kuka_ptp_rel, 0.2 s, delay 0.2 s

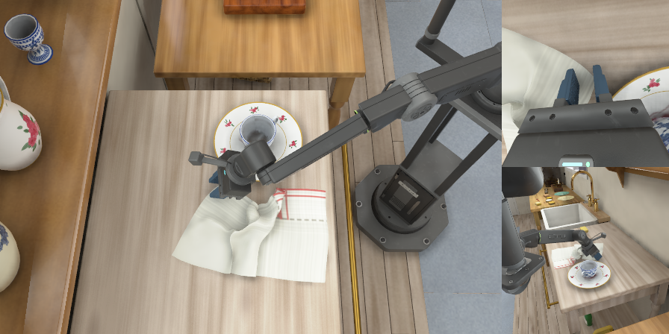R joints 19 75 34 -16 42 -150, 657 -307 22, 40 -33 -85, -63 -77 0, 26. Camera 862 46 1039, -27 -30 -92, -72 70 -2

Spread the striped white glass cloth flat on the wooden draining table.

PTP_REL {A1 0.00, A2 0.00, A3 0.02, A4 0.01, A5 -0.08, A6 0.01}
GRIP(16.3)
